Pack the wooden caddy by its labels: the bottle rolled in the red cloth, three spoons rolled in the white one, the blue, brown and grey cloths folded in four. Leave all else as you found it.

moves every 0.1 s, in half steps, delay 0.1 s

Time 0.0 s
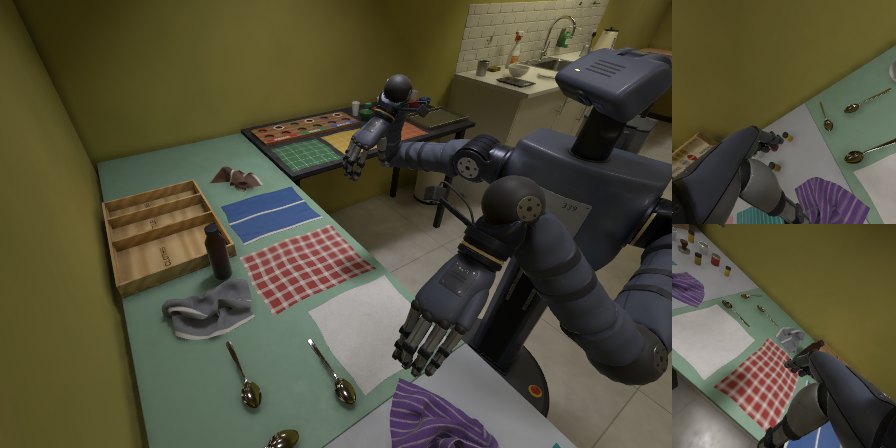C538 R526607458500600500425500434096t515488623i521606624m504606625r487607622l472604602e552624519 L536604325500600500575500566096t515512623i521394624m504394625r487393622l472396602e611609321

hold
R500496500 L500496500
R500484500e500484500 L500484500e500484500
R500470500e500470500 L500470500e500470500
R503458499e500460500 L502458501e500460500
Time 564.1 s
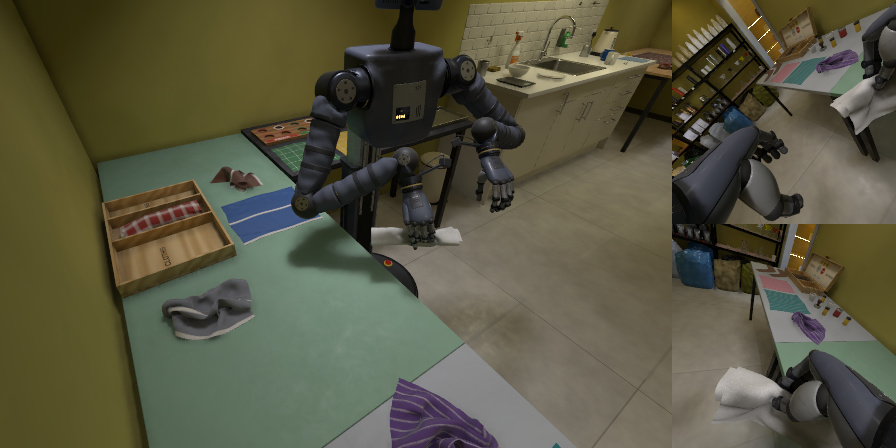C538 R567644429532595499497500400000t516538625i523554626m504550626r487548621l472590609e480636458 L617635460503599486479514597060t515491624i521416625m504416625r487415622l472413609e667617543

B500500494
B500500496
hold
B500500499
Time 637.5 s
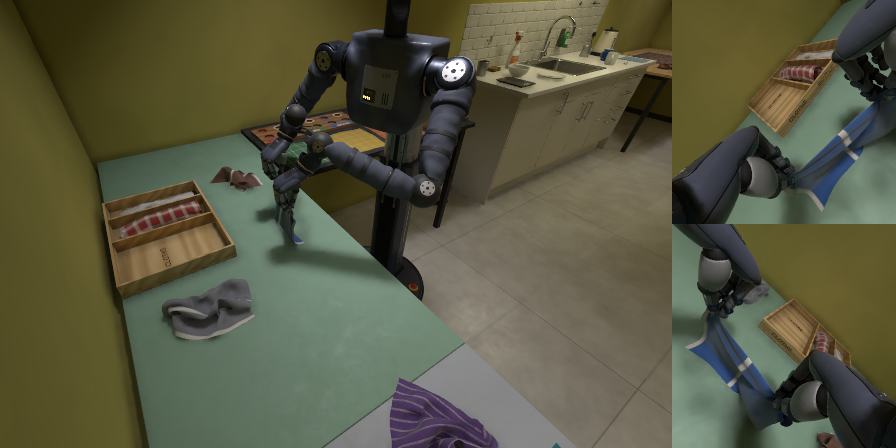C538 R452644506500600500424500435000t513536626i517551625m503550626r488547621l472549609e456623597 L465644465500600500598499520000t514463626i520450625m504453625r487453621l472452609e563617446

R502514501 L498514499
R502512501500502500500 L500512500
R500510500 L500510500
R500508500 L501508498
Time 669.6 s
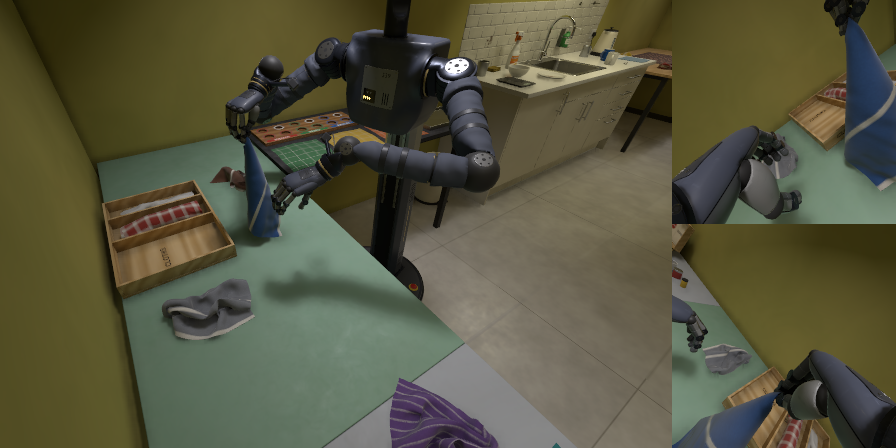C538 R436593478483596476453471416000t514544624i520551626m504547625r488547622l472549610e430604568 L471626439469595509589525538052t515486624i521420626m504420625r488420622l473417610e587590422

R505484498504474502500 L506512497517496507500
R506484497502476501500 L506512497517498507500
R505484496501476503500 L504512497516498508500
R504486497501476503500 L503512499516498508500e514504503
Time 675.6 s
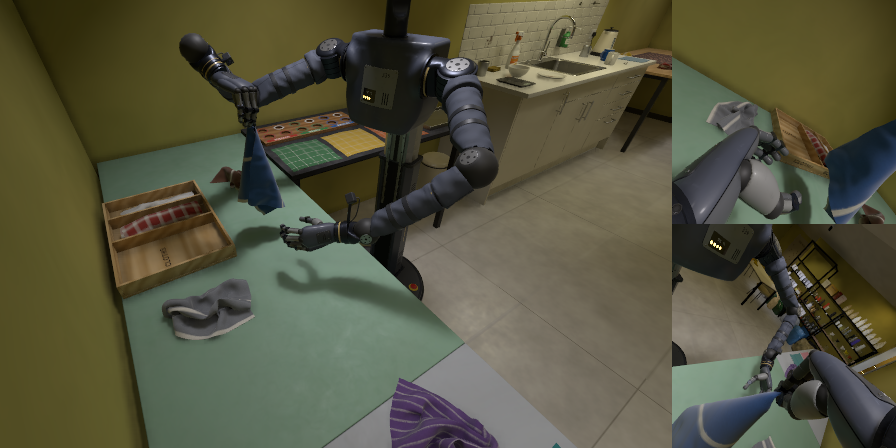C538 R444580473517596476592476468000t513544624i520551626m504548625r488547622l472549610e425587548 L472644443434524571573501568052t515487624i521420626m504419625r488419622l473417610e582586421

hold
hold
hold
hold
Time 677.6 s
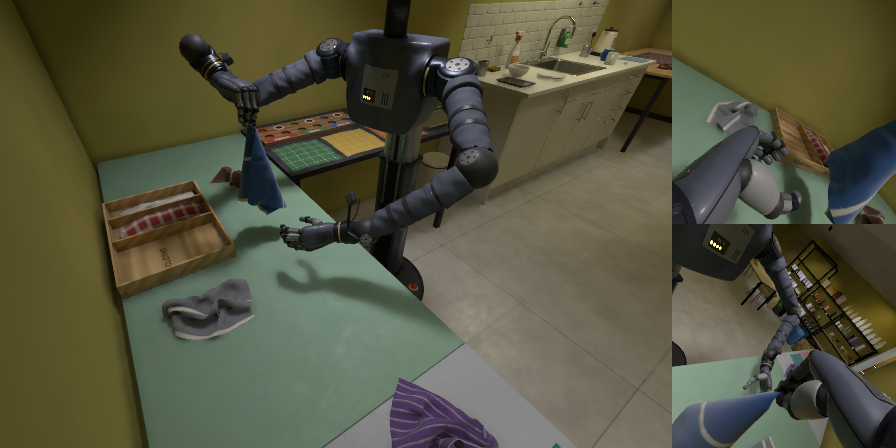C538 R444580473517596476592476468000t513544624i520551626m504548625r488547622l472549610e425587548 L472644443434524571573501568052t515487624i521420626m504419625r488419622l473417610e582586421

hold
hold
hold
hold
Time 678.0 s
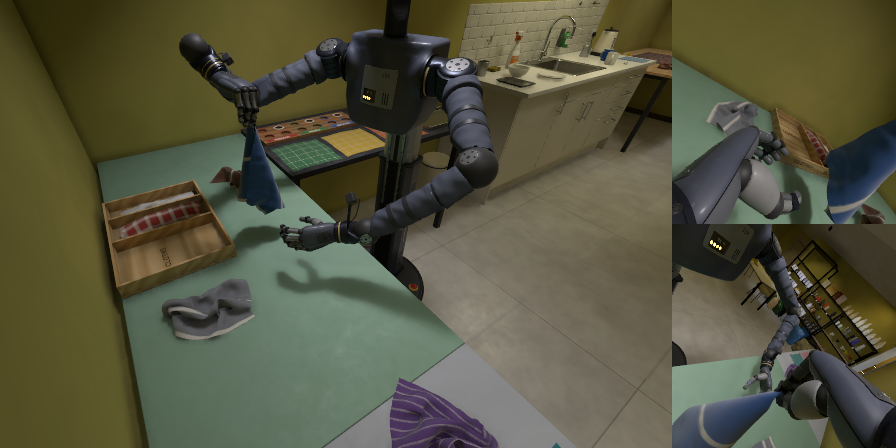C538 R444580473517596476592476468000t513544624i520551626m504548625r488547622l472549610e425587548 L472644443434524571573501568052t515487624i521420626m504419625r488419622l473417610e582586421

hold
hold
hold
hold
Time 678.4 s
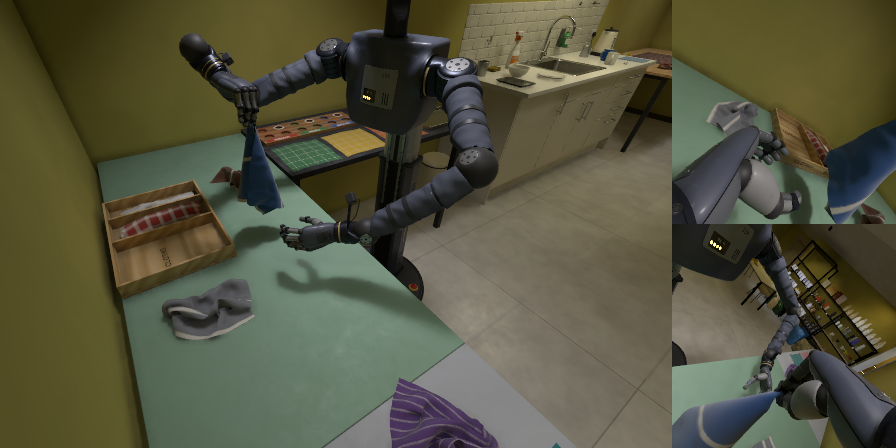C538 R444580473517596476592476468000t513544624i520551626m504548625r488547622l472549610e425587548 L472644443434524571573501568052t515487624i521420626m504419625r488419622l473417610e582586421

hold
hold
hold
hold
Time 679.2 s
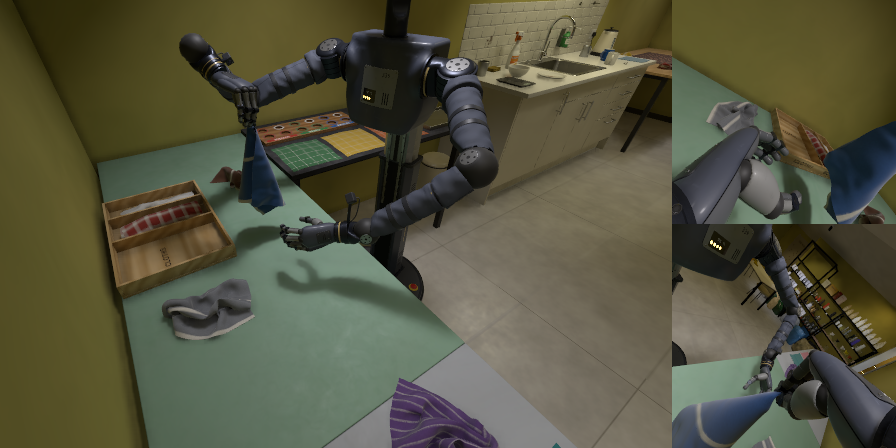C538 R444580473517596476592476468000t513544624i520551626m504548625r488547622l472549610e425587548 L472644443434524571573501568052t515487624i521420626m504419625r488419622l473417610e582586421

hold
hold
hold
hold
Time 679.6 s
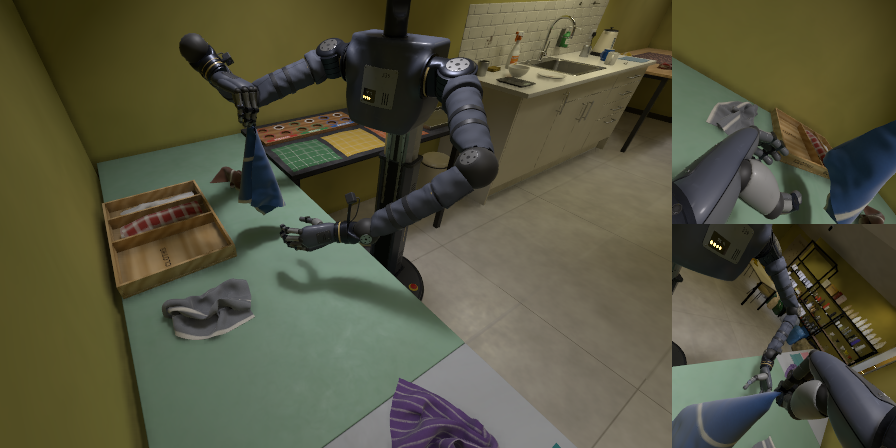C538 R444580473517596476592476468000t513544624i520551626m504548625r488547622l472549610e425587548 L472644443434524571573501568052t515487624i521420626m504419625r488419622l473417610e582586421

hold
hold
hold
hold
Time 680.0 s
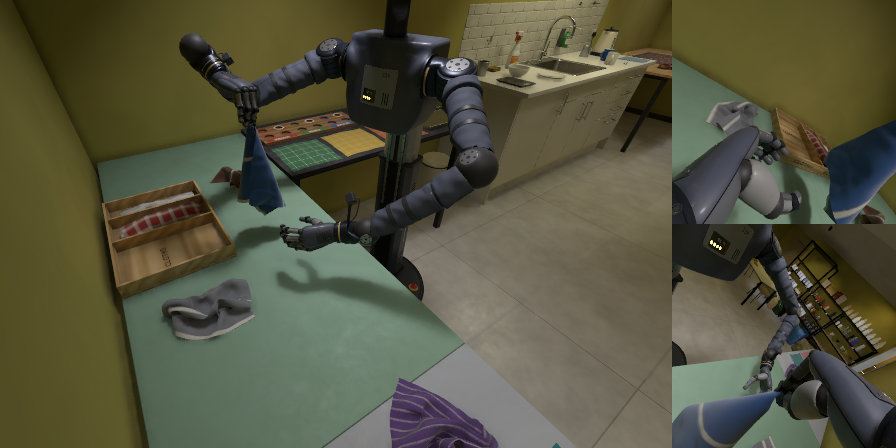C538 R444580473517596476592476468000t513544624i520551626m504548625r488547622l472549610e425587548 L472644443434524571573501568052t515487624i521420626m504419625r488419622l473417610e582586421

hold
hold
hold
hold
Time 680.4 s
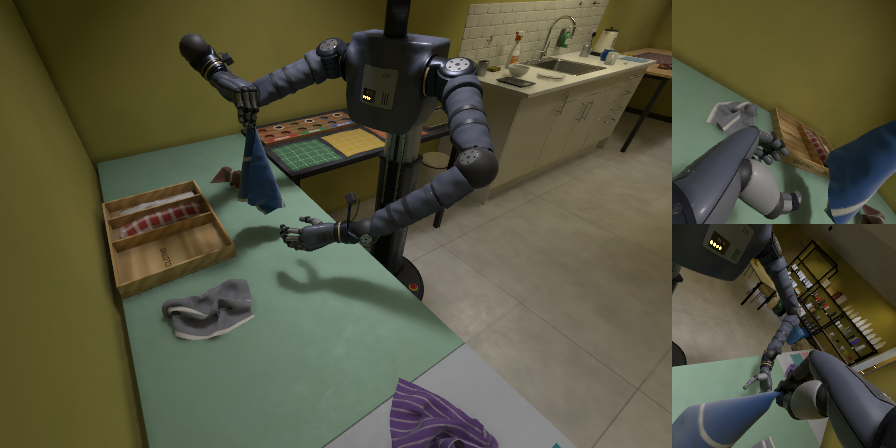C538 R444580473517596476592476468000t513544624i520551626m504548625r488547622l472549610e425587548 L472644443434524571573501568052t515487624i521420626m504419625r488419622l473417610e582586421

hold
hold
hold
R500500500496498503500
R501500503491498504500
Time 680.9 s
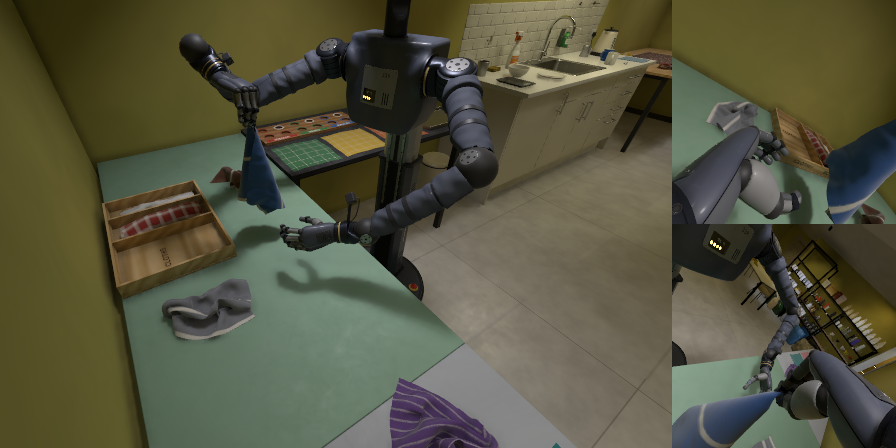C538 R444580473516595475592476469000t513544624i520551626m504548625r488547622l472549610e425588548 L472645443434524571573501568052t515487624i521420626m504419625r488419622l473417610e582586421

R501498503487498507500
R501498503482498509500
R501498503479498509500
R501500503481498510500t504519492
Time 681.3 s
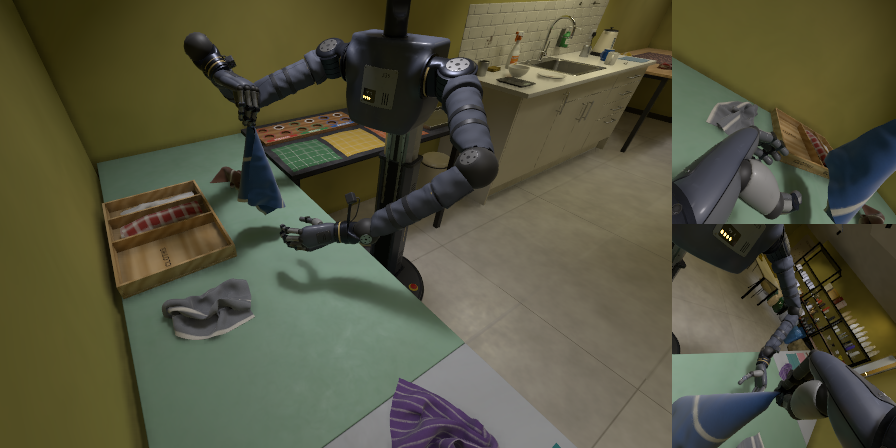C538 R443579473510592461594479473000t513545624i520551626m504548625r488547622l472549610e425590552 L472644443434524571573501568052t515487624i521420626m504419625r488419622l473417610e582586421

R500498504481498510500
R501500503481496510500
R501500503482496509500
R501500503480498508500
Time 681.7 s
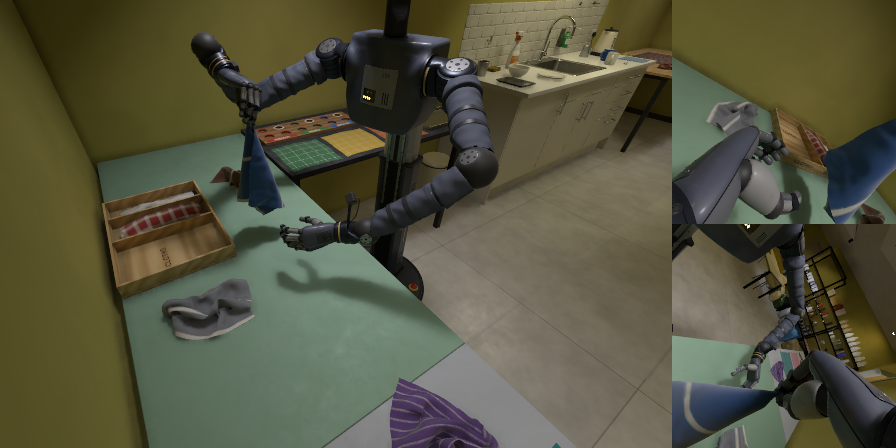C538 R443579473504586449596482478000t513545624i520551626m504548625r488547622l472549610e425593556 L472644443434524571573501568052t515487624i521420626m504419625r488419622l473417610e582586421

R501498503479498509500
R501500503481498510500
R501500503481498510500
R501500503481498510500
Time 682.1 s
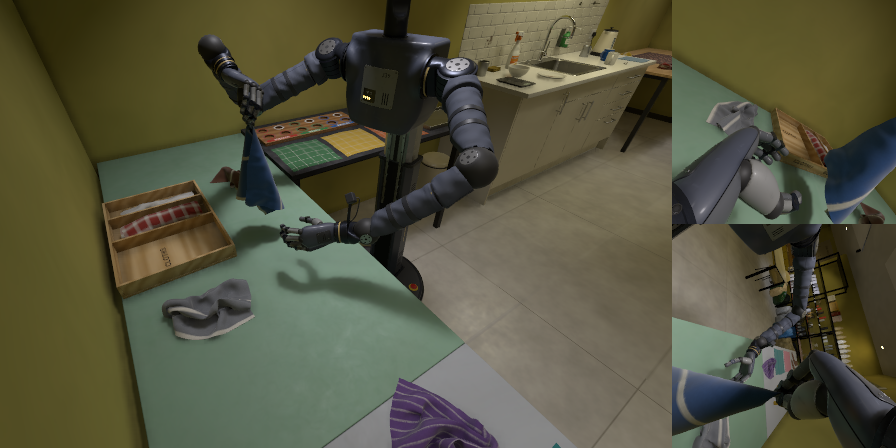C538 R443579473499578438597486482000t513545624i520551626m504548625r488547622l472549610e426596560 L472644443434524571573501568052t515487624i521420626m504419625r488419622l473417610e582586421

R499500502481498510500
R499502502480498508500
R501500503478498507500
R501500503478496507500
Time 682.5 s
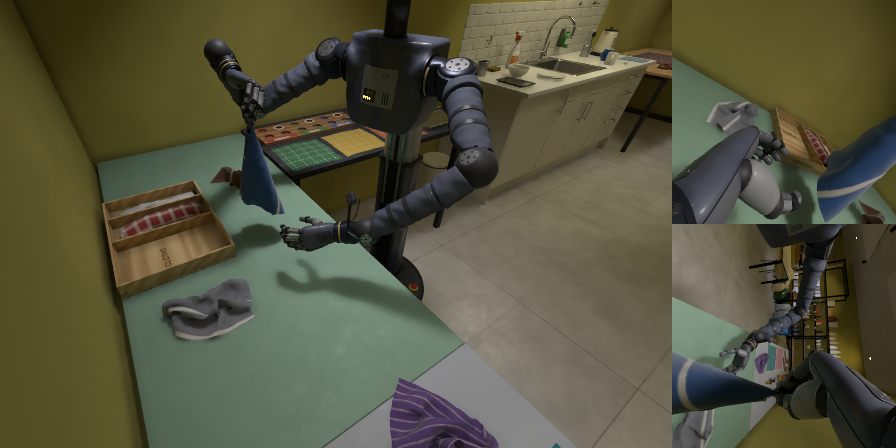C538 R443578473496567426598490485000t513545624i520551626m504548625r488547622l472549610e428600565 L472645443434524571573501568052t515487624i521420626m504419625r488419622l473417610e582586421

R501502503481496506500
R502502501479498505500
R500502500479498505500
R499502502479498505500
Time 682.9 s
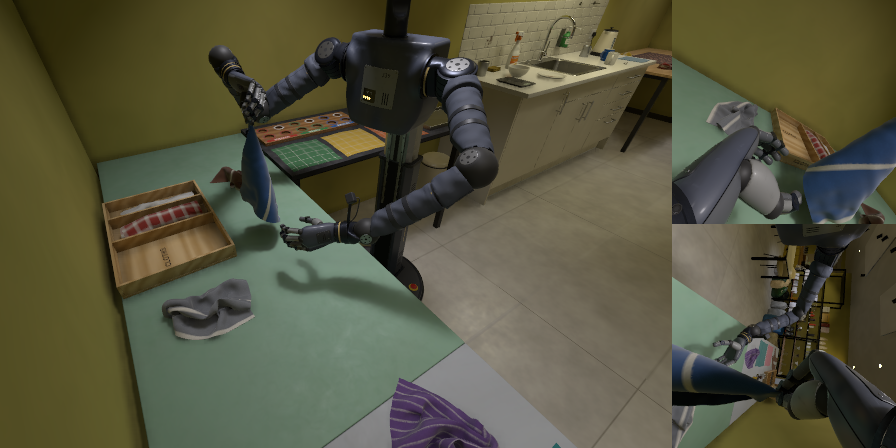C538 R443578473495555417599492489000t513545624i520551626m504548625r488547622l472549610e431605568 L472644443434524571573501568052t515487624i521420626m504419625r488419622l473417610e582586421

R499500502479498505500
R502500501479496505500
R502502501479496505500
R500502500479498505500
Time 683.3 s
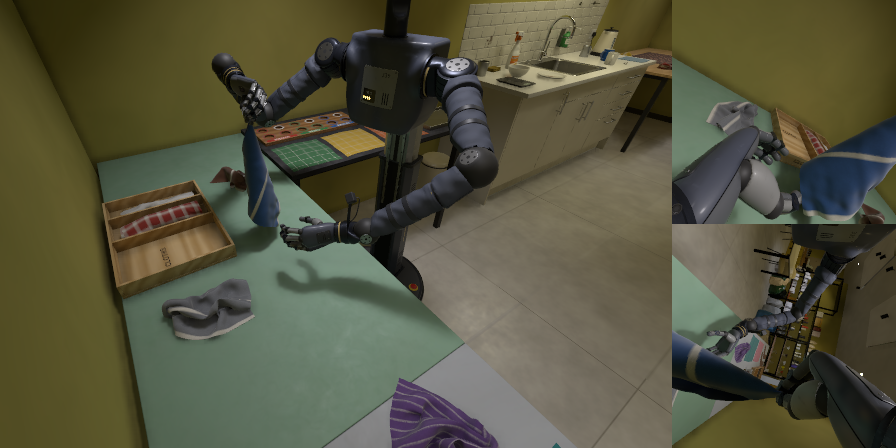C538 R443578473495541409600494492000t513545624i520551626m504548625r488547622l472549610e436611571 L472644443434524571573501568052t515487624i521420626m504419625r488419622l473417610e582586421

R500502500478498507500
R500502500478498507500
R500502500479498505500
R500502500479498505500
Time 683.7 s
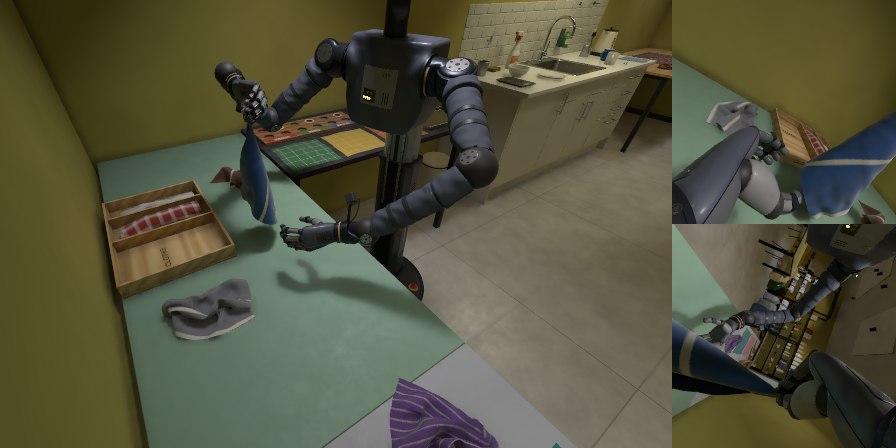C538 R443578473495525403600497494000t513545623i520551626m504548625r488547622l472549610e441616572 L472644443434524571573501568052t515487624i521420626m504419625r488419622l473417610e582586421

R500502500482498504500
R500502500485498503500
R500500500487498504500
R500500500492498503500
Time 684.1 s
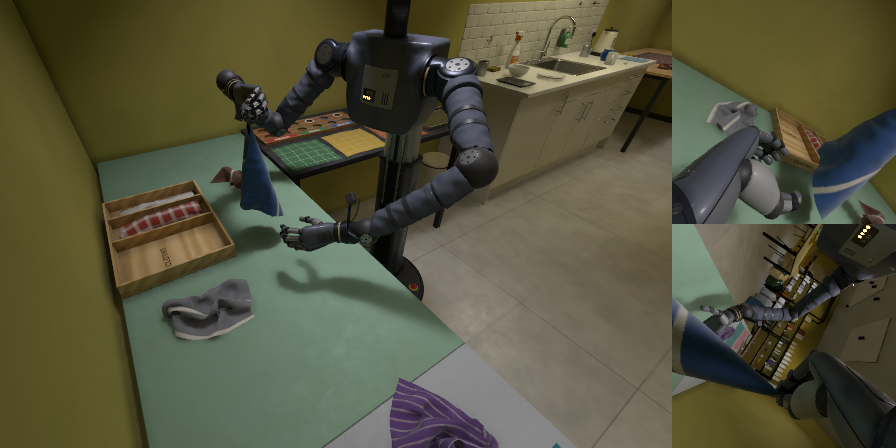C538 R443578472496512401600500496000t513545623i520551626m504548625r488547622l472549610e445620572 L472644443434524571573501568052t515487624i521420626m504419625r488419622l473417610e582586421

R500500500
hold
hold
hold
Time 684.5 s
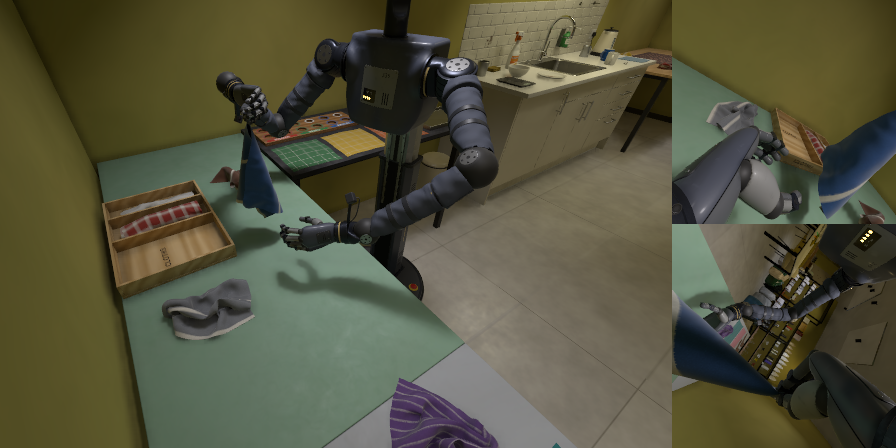C538 R443578472496511401600500496000t513545623i520551626m504548625r488547622l472549610e445621572 L472644443434524571573501568052t515487624i521420626m504419625r488419622l473417610e582586421

hold
hold
hold
hold
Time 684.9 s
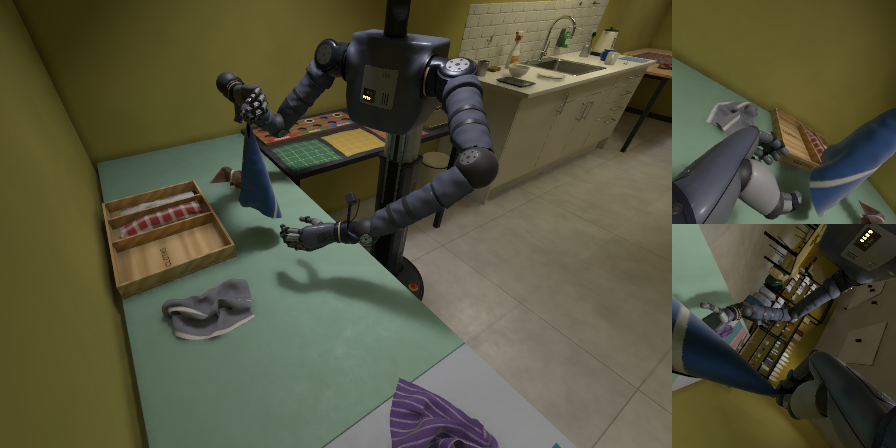C538 R443578472496511401600500496000t513545623i520551626m504548625r488547622l472549610e445621572 L472644443434524571573501568052t515487624i521420626m504419625r488419622l473417610e582586421

hold
hold
hold
hold
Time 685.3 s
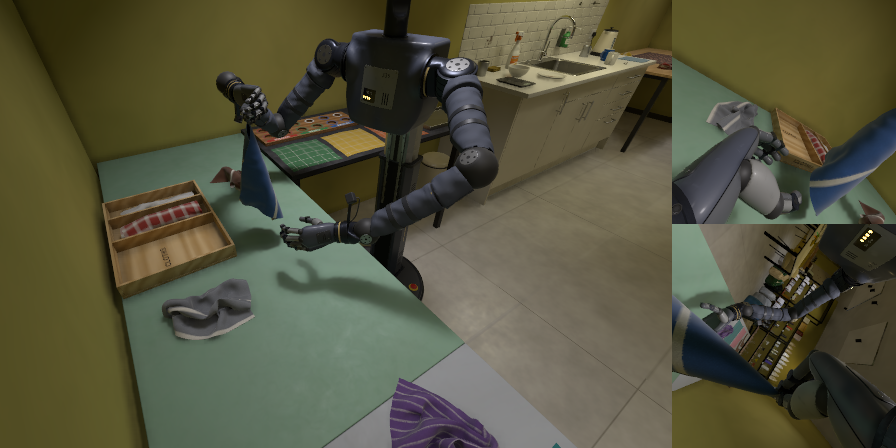C538 R443578472496511401600500496000t513545623i520551626m504548625r488547622l472549610e445621572 L472644443434524571573501568052t515487624i521420626m504419625r488419622l473417610e582586421

hold
hold
hold
hold
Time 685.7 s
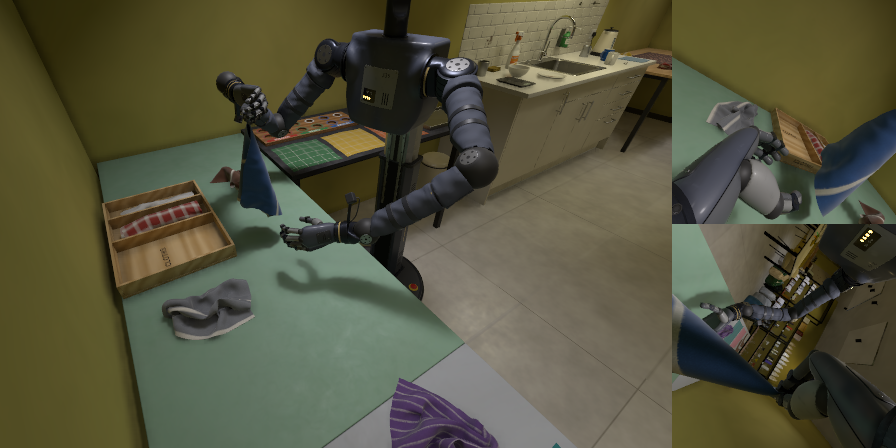C538 R443578472496511401600500496000t513545623i520551626m504548625r488547622l472549610e445621572 L472644443434524571573501568052t515487624i521420626m504419625r488419622l473417610e582586421

hold
hold
hold
hold
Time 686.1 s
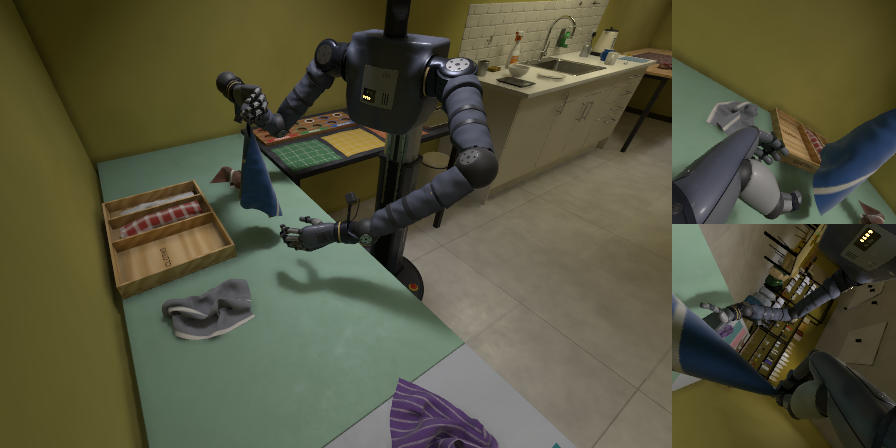C538 R443578472496511401600500496000t513545623i520551626m504548625r488547622l472549610e445621572 L472644443434524571573501568052t515487624i521420626m504419625r488419622l473417610e582586421

hold
hold
hold
hold
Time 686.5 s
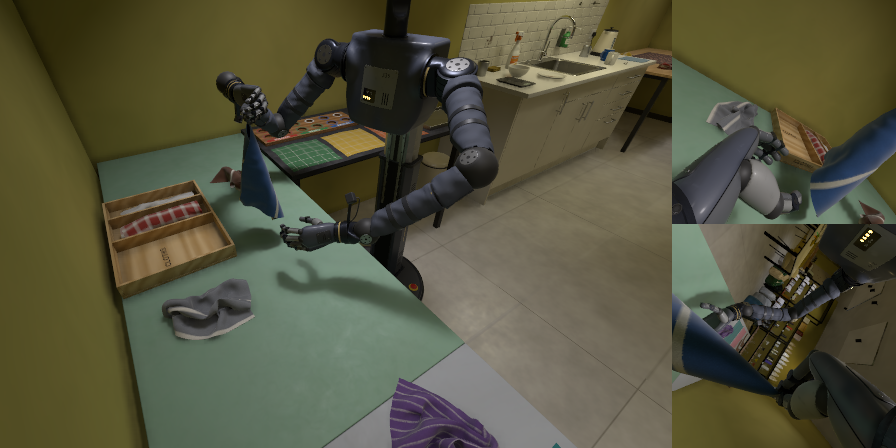C538 R443578472496511401600500496000t513545623i520551626m504548625r488547622l472549610e445621572 L472644443434524571573501568052t515487624i521420626m504419625r488419622l473417610e582586421

hold
hold
hold
hold
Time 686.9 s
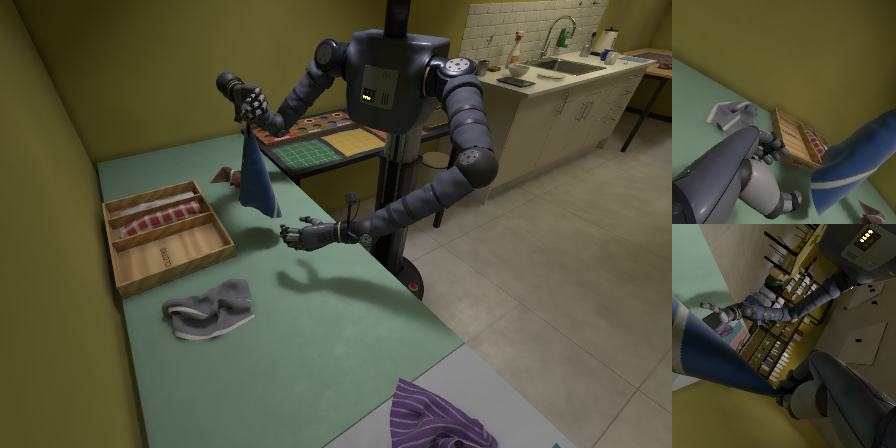C538 R443578472496511401600500496000t513545623i520551626m504548625r488547622l472549610e445621572 L472644443434524571573501568052t515487624i521420626m504419625r488419622l473417610e582586421

hold
hold
hold
hold
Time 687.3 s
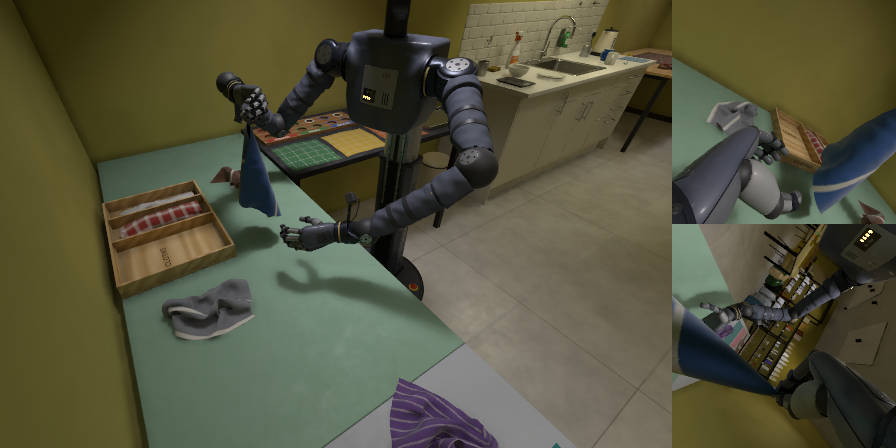C538 R443578472496511401600500496000t513545623i520551626m504548625r488547622l472549610e445621572 L472644443434524571573501568052t515487624i521420626m504419625r488419622l473417610e582586421

hold
hold
hold
hold
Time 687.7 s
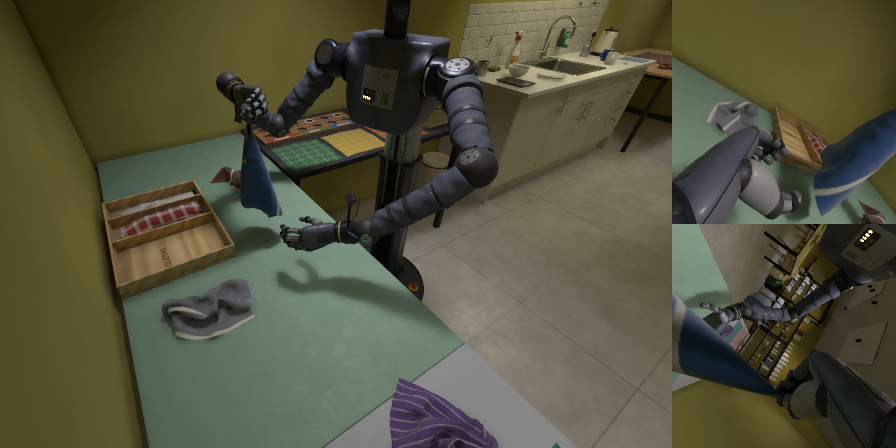C538 R443578472496511401600500496000t513545623i520551626m504548625r488547622l472549610e445621572 L472644443434524571573501568052t515487624i521420626m504419625r488419622l473417610e582586421

hold
hold
hold
hold
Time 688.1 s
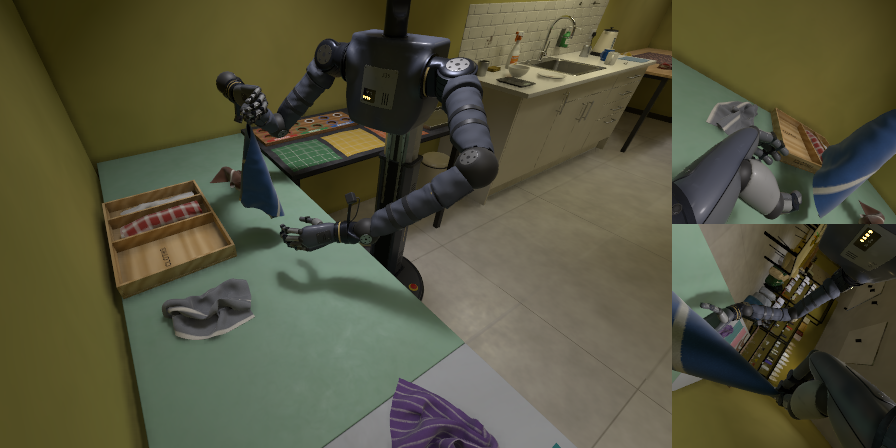C538 R443578472496511401600500496000t513545623i520551626m504548625r488547622l472549610e445621572 L472644443434524571573501568052t515487624i521420626m504419625r488419622l473417610e582586421

hold
hold
hold
hold
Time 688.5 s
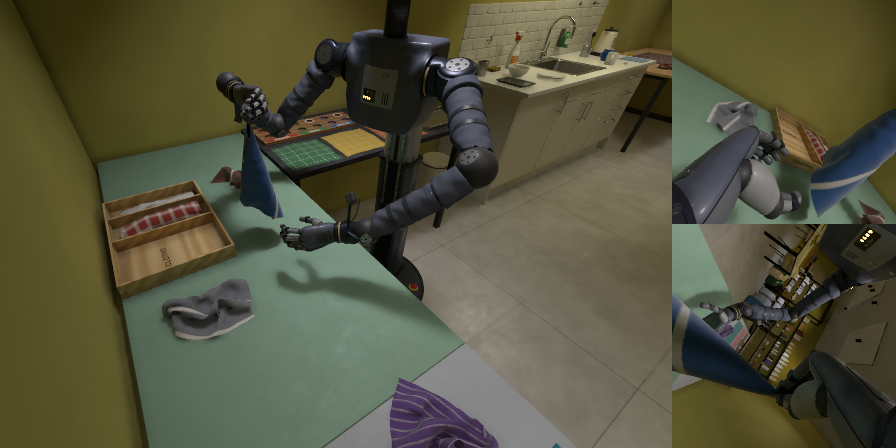C538 R443578472496511401600500496000t513545623i520551626m504548625r488547622l472549610e445621572 L472644443434524571573501568052t515487624i521420626m504419625r488419622l473417610e582586421

hold
hold
hold
hold
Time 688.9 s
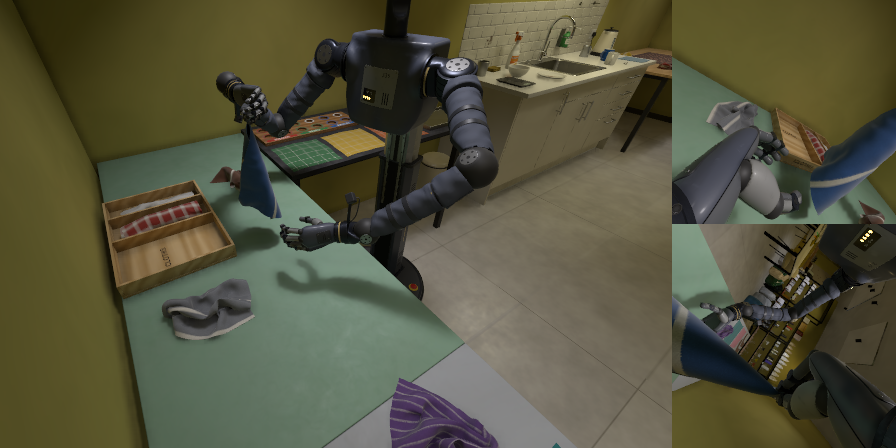C538 R443578472496511401600500496000t513545623i520551626m504548625r488547622l472549610e445621572 L472644443434524571573501568052t515487624i521420626m504419625r488419622l473417610e582586421

hold
hold
hold
hold
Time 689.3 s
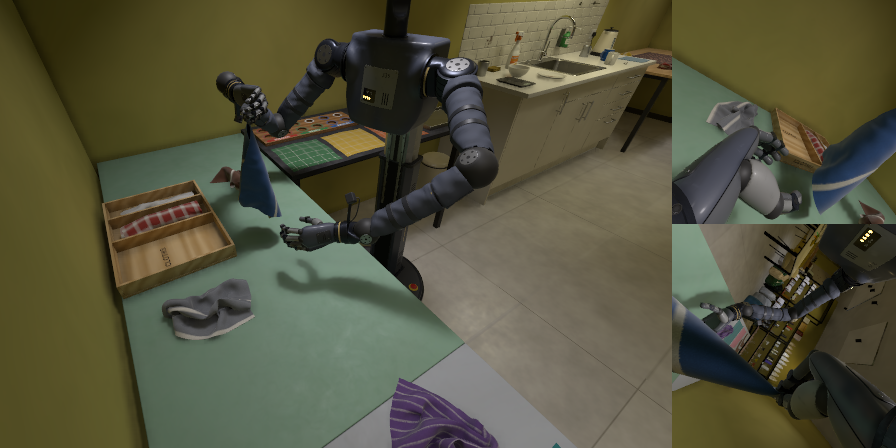C538 R443578472496511401600500496000t513545623i520551626m504548625r488547622l472549610e445621572 L472644443434524571573501568052t515487624i521420626m504419625r488419622l473417610e582586421

hold
hold
hold
hold
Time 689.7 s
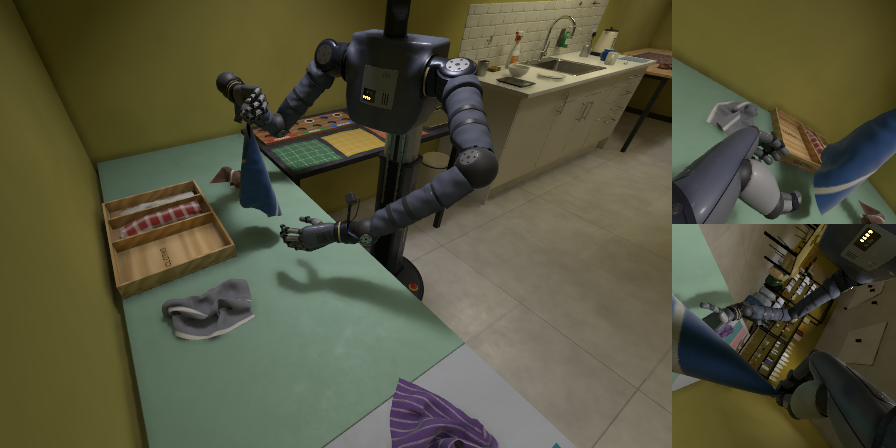C538 R443578472496511401600500496000t513545623i520551626m504548625r488547622l472549610e445621572 L472644443434524571573501568052t515487624i521420626m504419625r488419622l473417610e582586421

hold
hold
hold
hold
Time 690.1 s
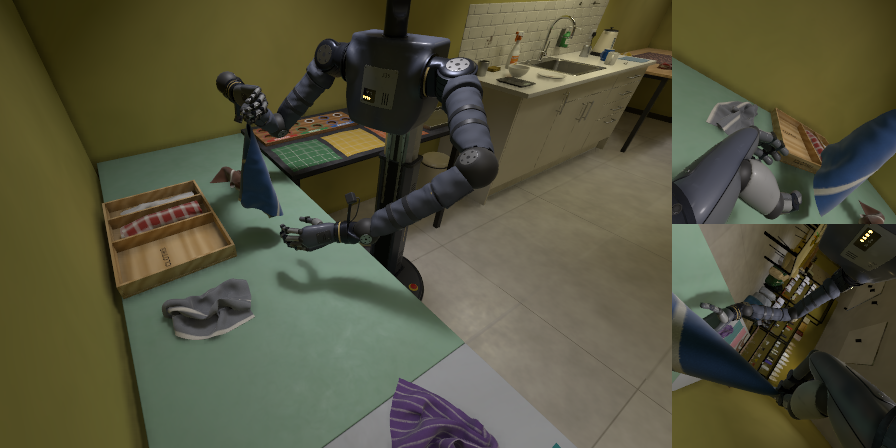C538 R443578472496511401600500496000t513545623i520551626m504548625r488547622l472549610e445621572 L472644443434524571573501568052t515487624i521420626m504419625r488419622l473417610e582586421

hold
hold
hold
hold
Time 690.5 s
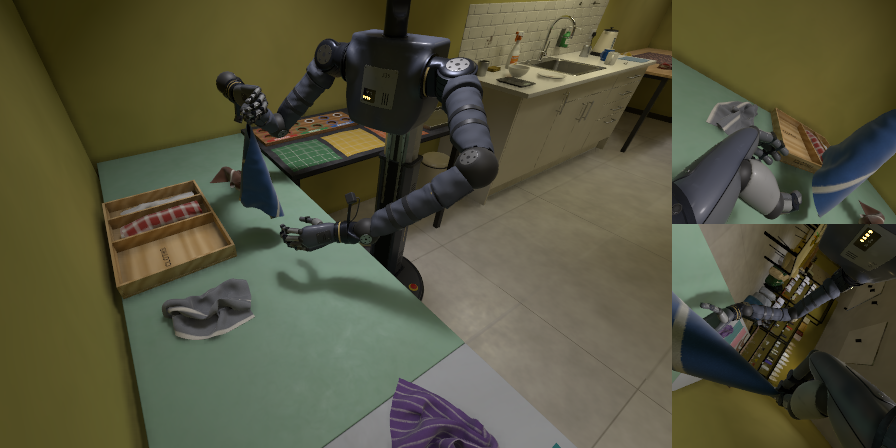C538 R443578472496511401600500496000t513545623i520551626m504548625r488547622l472549610e445621572 L472644443434524571573501568052t515487624i521420626m504419625r488419622l473417610e582586421

hold
hold
hold
hold
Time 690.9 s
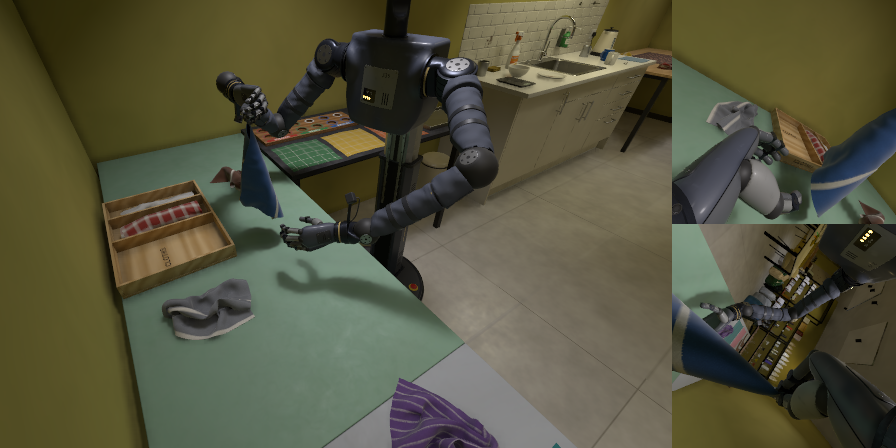C538 R443578472496511401600500496000t513545623i520551626m504548625r488547622l472549610e445621572 L472644443434524571573501568052t515487624i521420626m504419625r488419622l473417610e582586421

hold
hold
hold
hold
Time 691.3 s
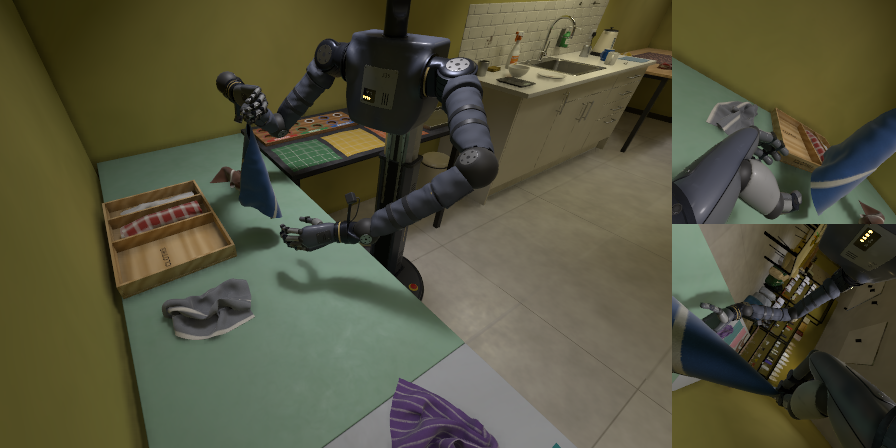C538 R443578472496511401600500496000t513545623i520551626m504548625r488547622l472549610e445621572 L472644443434524571573501568052t515487624i521420626m504419625r488419622l473417610e582586421

hold
hold
hold
hold
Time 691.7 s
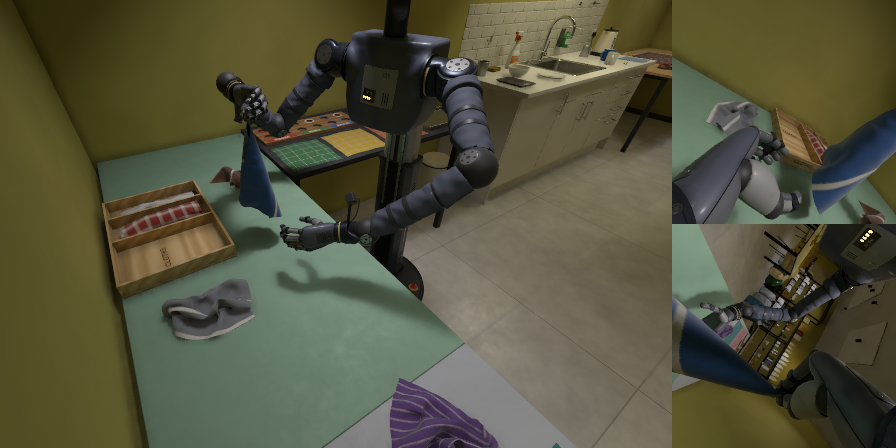C538 R443578472496511401600500496000t513545623i520551626m504548625r488547622l472549610e445621572 L472644443434524571573501568052t515487624i521420626m504419625r488419622l473417610e582586421

hold
hold
hold
hold
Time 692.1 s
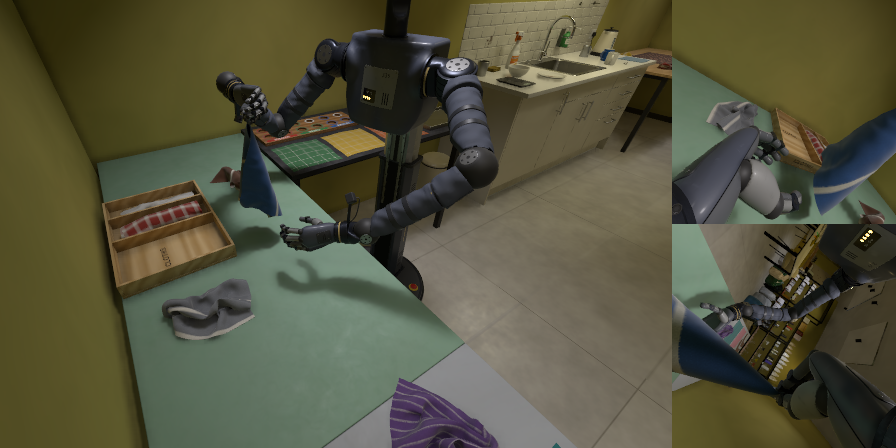C538 R443578472496511401600500496000t513545623i520551626m504548625r488547622l472549610e445621572 L472644443434524571573501568052t515487624i521420626m504419625r488419622l473417610e582586421

hold
hold
Lt500499500i500501500m500501500r500501500
R504500502497498501500 L500500500502502501500t500497500i500502500r500504500l500504500
R507500504497494501500 L500500500502506501500t501490499i499505499m500503499
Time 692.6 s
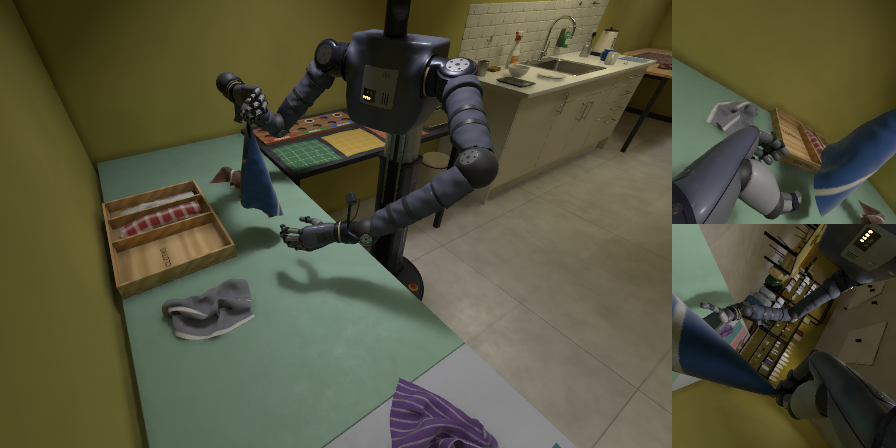C538 R443578473497511401600500497000t513545623i520551626m504548625r488547622l472549610e446621572 L472644443434524571573501568051t515486624i521420626m504420625r488419622l473417610e582585421

R510500507500488500500 L497498501502510501500t500498500i500502500m500501500
R509498509500486500500 L497498501502512501500t500490499i500505499m500504499
R511498510500486500500 L496498503502512501500t499502500i500500501m500502500
R513500509500484500500 L497498501500512500500
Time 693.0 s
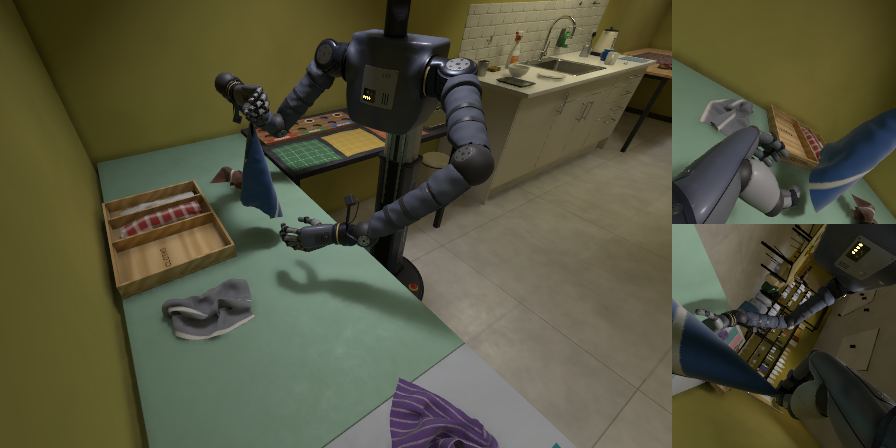C538 R446578474507510401600500507000t513545624i520551626m504548625r488547622l472549610e445620571 L472644443440522577579500561039t515478624i521425625m504424625r488423622l473421609e577583421

R513500509500484500500 L497498501500512500500t500505501
R511500508500484500500 L496496503502512501500
R511500508500484500500 L496498503502512501500i500500499e483498502
R511500508500486500500 L496498503502512501500
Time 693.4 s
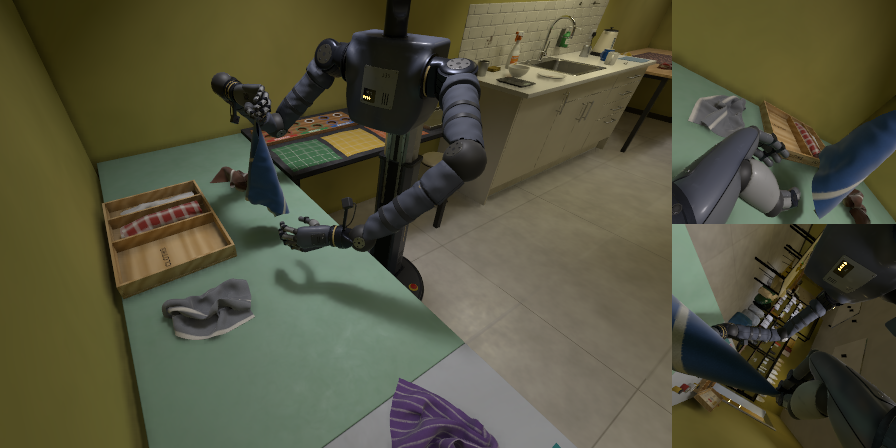C538 R448578476517510402598500517000t513545624i520551626m504548625r488547622l472549610e444620569 L471644444447521582584500555044t515483624i521423626m504424625r488423622l473421609e573581421

R511500508500486500500 L497498501502512501500e485500503
R511500508500484500500 L496498503503512499500
R511498508500484500500 L496498503503512499500e487502504
R511498508500486500500 L496496503502514501500
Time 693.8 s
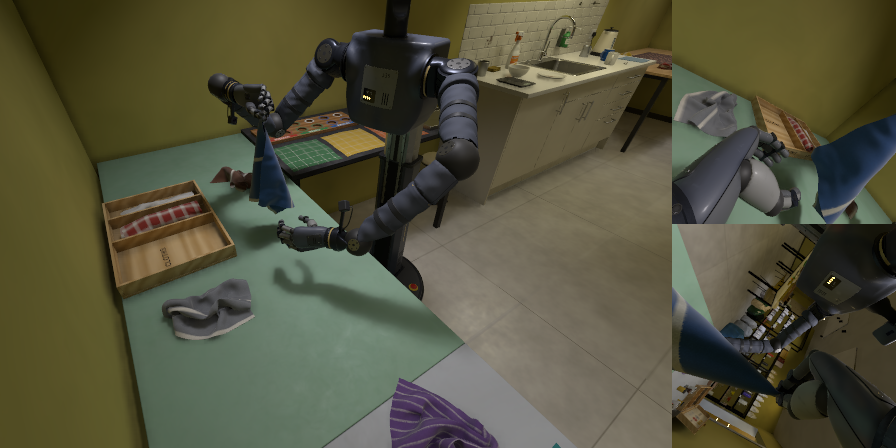C538 R452578478530510405595500530000t513545624i520551626m504548625r488547622l472549610e443619568 L471643445455520587589499546044t515483625i521423625m504424625r488423622l473421609e569581421

R511500508500484500500 L496498503502512501500e486506506
R511502508500484500500 L496498503502512501500
R512500506500486500500 L496498503502512501500
R512498506500486500500 L495498504502512501500e487508507
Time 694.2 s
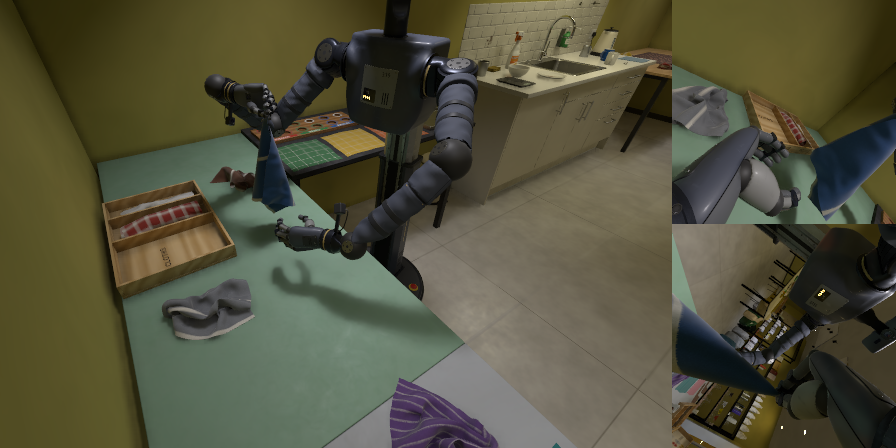C538 R454578480539510409592500540000t513544624i520551626m504548625r488547622l472549610e442618566 L470643445463518591593499538044t515483625i521423625m504424625r488423622l473421609e565582423

R511500508500484500500 L496498503502512501500
R511500508500484500500 L498498504502514501500
R511500508500484500500 L495496504502512501500e486510509
R510500507500484500500 L495498504500512500500
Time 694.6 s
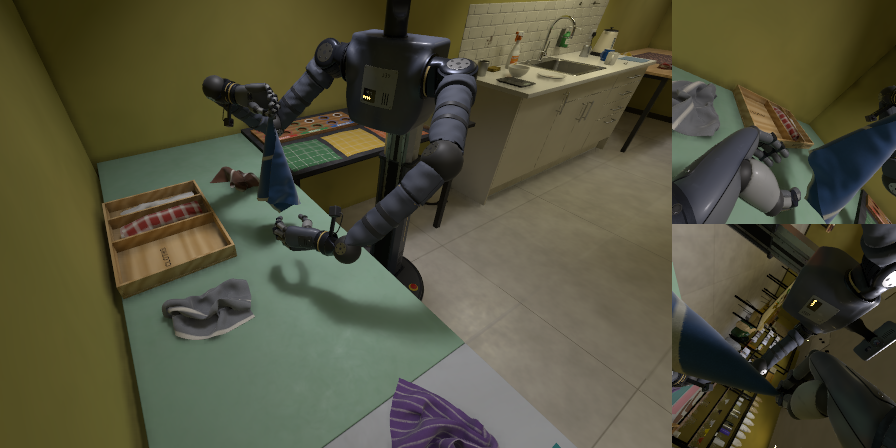C538 R457578482550510414587500550000t513544624i520551626m504548625r488547622l472549610e442617563 L470642446472517595596500528044t515483625i521423625m504424625r488423622l473421609e562584425

R512500506502486501500 L495498504502512501500
R512500506502486501500 L496498503502512501500e480512512
R511498508500484500500 L497498505502514501500
R511500508500484500500 L495498504502512501500e482516513
